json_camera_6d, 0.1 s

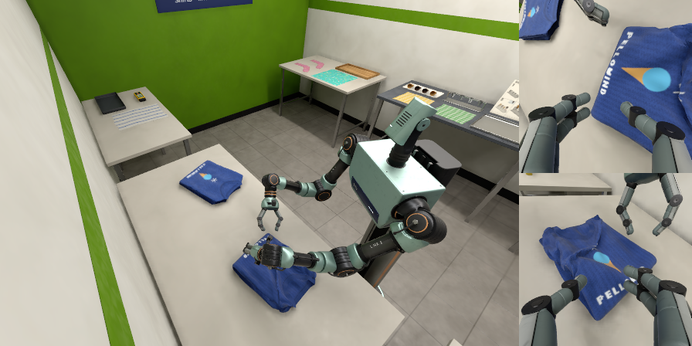R 51 268 1159, -2 98 -19, -97 -7 -24, 51, tips 0 -35 145, 12 33 147, -12 33 147. L -23 358 1046, -28 30 91, 82 57 6, 42, tips 0 30 146, 12 -29 147, -12 -29 147. Base. Camera 1895, 0 -75 -67
{"right": {"position": [0.051, 0.268, 1.159], "rotation": [0.247, -0.183, -0.952, -0.969, -0.070, -0.238], "gripper": 0.051, "thumb": [0.000, -0.035, 0.145], "index": [0.012, 0.033, 0.147], "middle": [-0.012, 0.033, 0.147]}, "left": {"position": [-0.023, 0.358, 1.046], "rotation": [0.507, -0.763, 0.401, 0.816, 0.574, 0.061], "gripper": 0.042, "thumb": [0.000, 0.030, 0.146], "index": [0.012, -0.029, 0.147], "middle": [-0.012, -0.029, 0.147]}, "base": [0.000, 0.000, 0.000]}

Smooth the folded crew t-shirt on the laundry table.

{"right": {"position": [0.046, 0.280, 1.162], "rotation": [0.327, -0.148, -0.933, -0.943, 0.018, -0.333], "gripper": 0.053, "thumb": [0.000, -0.036, 0.146], "index": [0.012, 0.034, 0.147], "middle": [-0.012, 0.034, 0.147]}, "left": {"position": [0.009, 0.366, 1.055], "rotation": [0.390, -0.848, 0.360, 0.878, 0.460, 0.133], "gripper": 0.041, "thumb": [0.000, 0.030, 0.146], "index": [0.012, -0.029, 0.147], "middle": [-0.012, -0.029, 0.147]}, "base": [0.000, 0.000, 0.000]}
